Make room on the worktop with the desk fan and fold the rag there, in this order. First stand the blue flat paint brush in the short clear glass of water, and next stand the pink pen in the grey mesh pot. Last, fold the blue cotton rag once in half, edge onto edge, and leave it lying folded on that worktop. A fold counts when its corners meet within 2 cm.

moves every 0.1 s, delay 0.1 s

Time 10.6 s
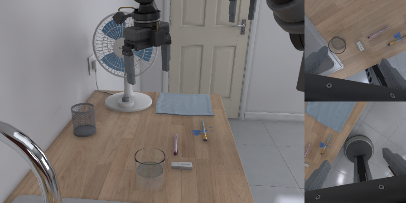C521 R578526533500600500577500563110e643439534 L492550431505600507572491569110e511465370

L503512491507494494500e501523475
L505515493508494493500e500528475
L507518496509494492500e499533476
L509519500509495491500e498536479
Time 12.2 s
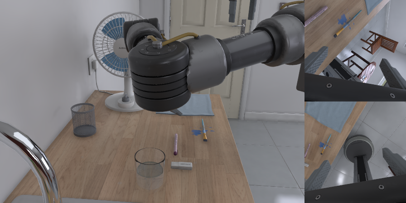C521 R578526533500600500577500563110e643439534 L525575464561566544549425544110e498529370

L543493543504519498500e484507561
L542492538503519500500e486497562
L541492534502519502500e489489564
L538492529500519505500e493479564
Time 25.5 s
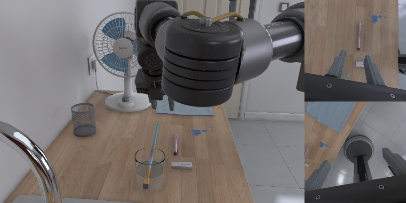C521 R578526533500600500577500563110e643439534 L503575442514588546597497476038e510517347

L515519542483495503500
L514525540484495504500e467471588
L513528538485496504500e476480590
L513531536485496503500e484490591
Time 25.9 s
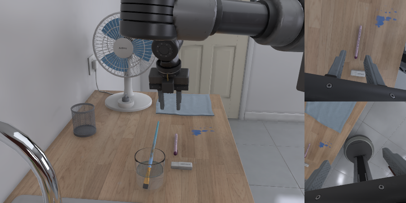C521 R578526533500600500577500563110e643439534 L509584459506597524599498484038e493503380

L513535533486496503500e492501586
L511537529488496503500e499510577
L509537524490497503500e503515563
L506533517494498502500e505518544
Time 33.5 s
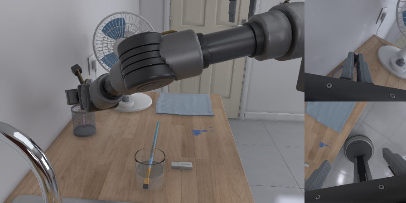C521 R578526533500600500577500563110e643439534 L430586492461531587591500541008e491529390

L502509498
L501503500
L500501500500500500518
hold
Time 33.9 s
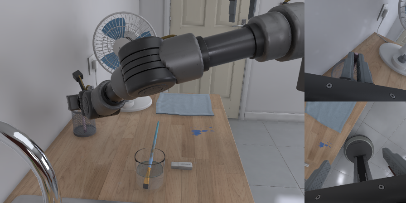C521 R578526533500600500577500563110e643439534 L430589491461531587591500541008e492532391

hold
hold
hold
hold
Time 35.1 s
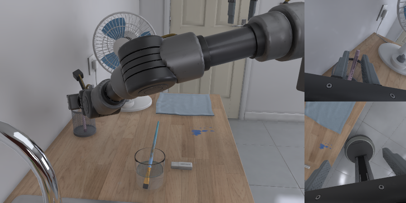C521 R578528534500600500580500560110e643440535 L431588490461531587591500541026e492531390

R496519510500517500500 L518484489495501498500
R495522512500519500487 L527487495492502497496
R495523513500520500500 L535493503487502495500
R495523513500520500464 L540498508484503494500
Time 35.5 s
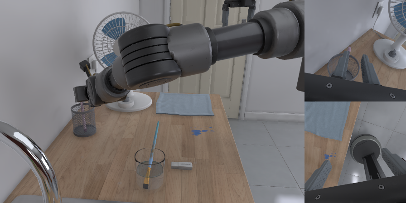C521 R576536538500600500593500538099e639445539 L440582486463540584592501540026e493524381

R495523513500519501500 L543501511483504494500e497482505
R495524512501519501460 L544502511482504494500e495481512
R495523512501520500471 L545501511482504493500
R495523512500520500471 L544501510482504493500
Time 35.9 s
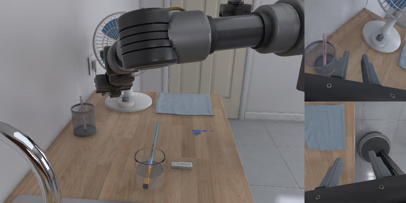C521 R574546543500600500599500510048e635453545 L458582490471562573594502535026e492517381

R494523512500519500500 L545501510481503493500
R494523512500519500500 L545501510481503493500
R495523512500519500500 L545500510482503494500e494479546
R495523512500519501500 L543500510482504494500e497477548
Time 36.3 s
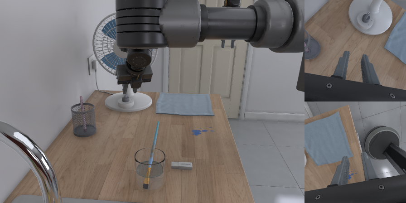C521 R571556548501600500598499482027e631461549 L476582494481581556595502530026e489510393

R495523512501520501500 L540500509483503494500
R495523512500520500500 L536500507485502494500
R495522512500519500500 L527499505489502496500
R495523511500519500500 L516500503493501497500
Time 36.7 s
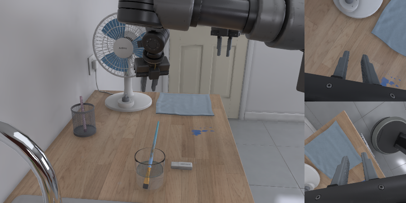C521 R569566553500600499589500454027e628470553 L492582497489592538597501526026e489502411

R494523511501519500500 L508500501496500498500
R494522511501519500500
R495522511500519500500
R495523512500520501500
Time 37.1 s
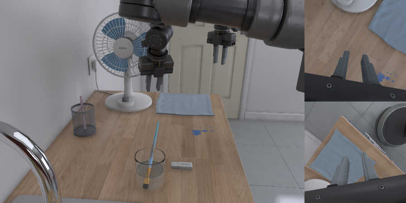C521 R566575558501600500573500432027e624479556 L495582497491594533597500525026e490500417

R495524512500520500500
R495523512500520500500
R495523512501519500500
R495523512501519500500 L500500500
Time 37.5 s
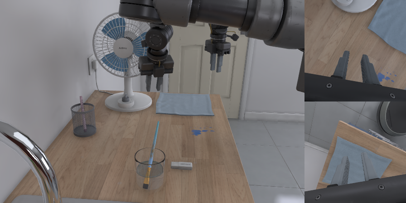C521 R564585563500600499550499413027e622489558 L495582497491594533597500525026e490500417

R495523512500519500500
R494523512500520501500
R495523512501520501500
R495523512501519500500
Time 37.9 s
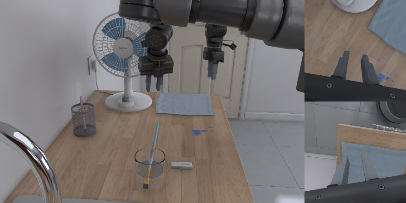C521 R562595568500600499523499403027e619499558 L495582497491594533597500525026e490500417

R495523511500518500500
R495523510500517500500
R496523508501514500500
R497521506501510500500
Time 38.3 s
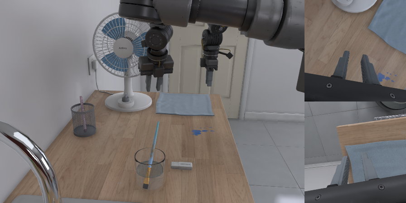C521 R560605573501600500498500400027e615509556 L495582497491594533597500525026e490500417

R498516503500505501500
R500511501
hold
R501502500
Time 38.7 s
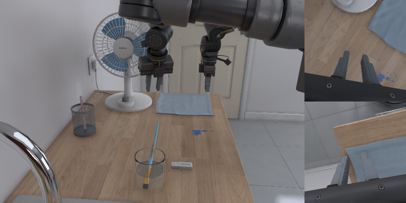C521 R559611574500600500491500400027e614516555 L495582497491594533597500525026e490500417

hold
hold
R500505501
R501511501
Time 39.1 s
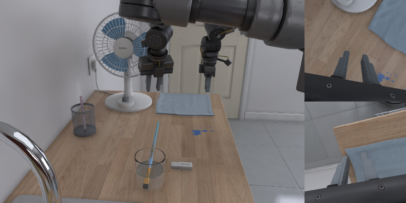C521 R559612574500600500491500400027e614516555 L495582497491594533597500525026e490500417

R501515500500501500500
R501515500
R501512500
R500506500
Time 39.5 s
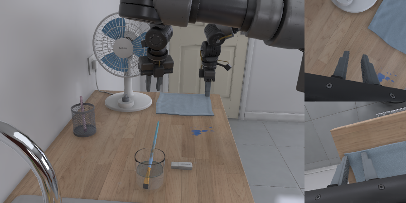C521 R560618574500600500490500400027e613520554 L495582497491594533597500525026e490501417

R500503500500500500497
hold
hold
hold
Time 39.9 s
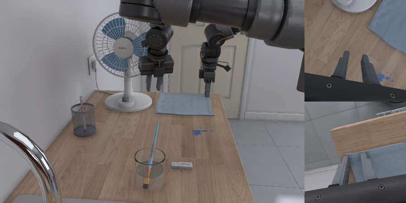C521 R560618574500600500490500400024e613522553 L495582497491594533597500525026e490500417

hold
hold
R500503498500500500496
R500503497500500500490
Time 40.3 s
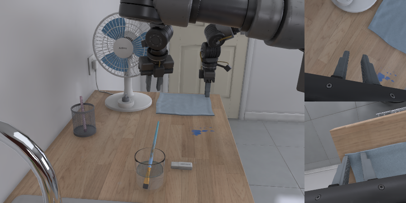C521 R560618574500600500490500400020e613522553 L495582497491594533597500525026e490501417

R500503496
R500503496500500499496
R500503495
R500503496500500500497
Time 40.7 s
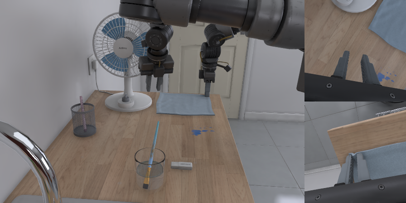C521 R559618573500600500490500401010e613521553 L495582497491594533597500525026e490501417

hold
R501503499
hold
hold
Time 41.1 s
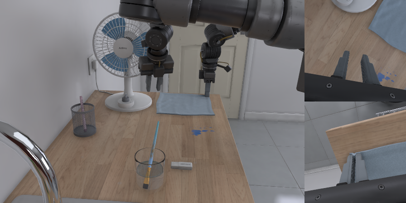C521 R559618573499600500490500401005e613521554 L495582497491594533597500525026e490501417

hold
hold
hold
hold
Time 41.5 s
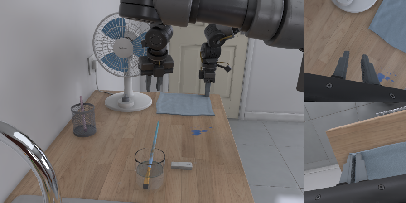C521 R559618573499600500490500401005e613521554 L495582497491594533597500525026e490501417

hold
hold
hold
hold
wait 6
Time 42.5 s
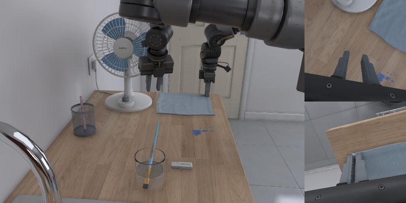C521 R559618573499600500490500401005e613521554 L495582497491594533597500525026e490501417

hold
hold
hold
hold
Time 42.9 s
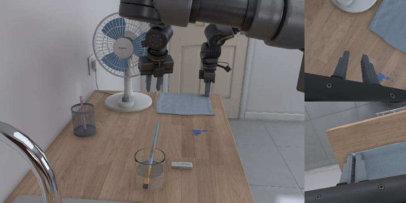C521 R559618573499600500490500401005e613521554 L495582497491594533597500525026e490501417

hold
hold
hold
hold
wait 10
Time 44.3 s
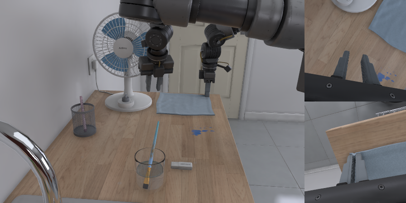C521 R559618573499600500490500401005e613521554 L495582497491594533597500525026e490500417

hold
hold
hold
hold
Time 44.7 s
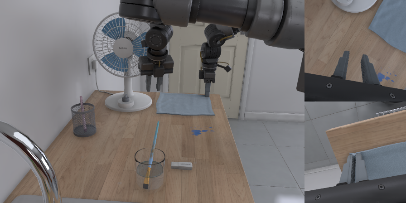C521 R559618573499600500490500401005e613521554 L495582497491594533597500525026e490501417

hold
hold
hold
hold
hold
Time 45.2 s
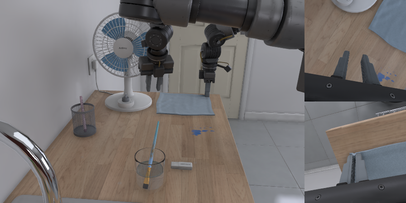C521 R559618573499600500490500401005e613521554 L495582497491594533597500525026e490500417

hold
hold
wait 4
R501501498
R501497497
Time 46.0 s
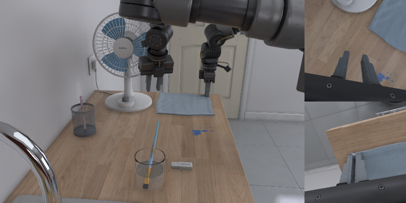C521 R559618573499600500490500401005e613521554 L495582497491594533597500525026e490500417

R500492496
R500485495
R500483495e503491504
R500486496
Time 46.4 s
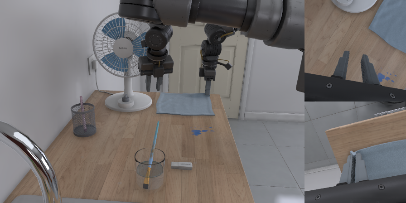C521 R559614571500600500490500401005e614518555 L495582497492594533597500525026e490501417

R500492497
R500497499
hold
hold
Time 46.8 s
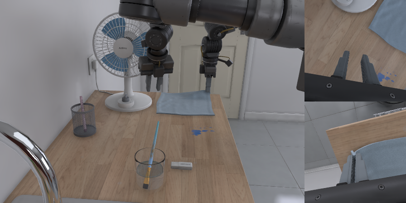C521 R559611570500600500490500401005e614516556 L495582497491594533597500525026e490500417

hold
R500496496501500500500
R500491492503500501500
R499484486505499502500
R498480480506499503500
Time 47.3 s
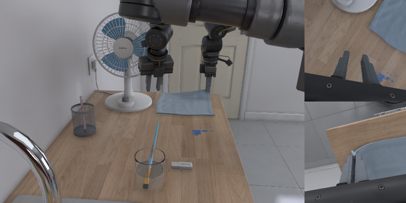C521 R559609568499600502490502401005e615514556 L495582497491594533597500525026e490500417

R498479474506500503500
R498482471506500503500
R497487468506499502500
R497494466506499502500
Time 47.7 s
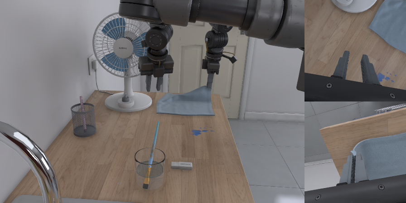C521 R558601559495599511490510401005e617507558 L495582497491594533597500525026e490500417

R497501466505500502500
R497506467505500502500
R497512468505500502500
R497515470505500502500
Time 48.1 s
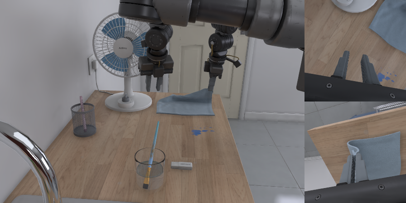C521 R557601545492598519491518402005e613506553 L495582497491594533597500525026e490500417

R498517474504499502500
R498518477
R499518484501500501500
R500517490
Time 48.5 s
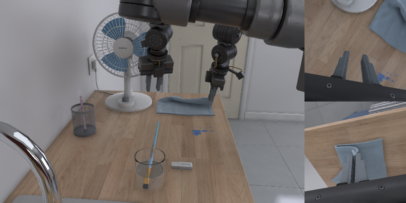C521 R556607533489596524491523403005e607511546 L495582497491594533597500525026e490500417

R500513495501500500500
R500508498
R500503499
hold
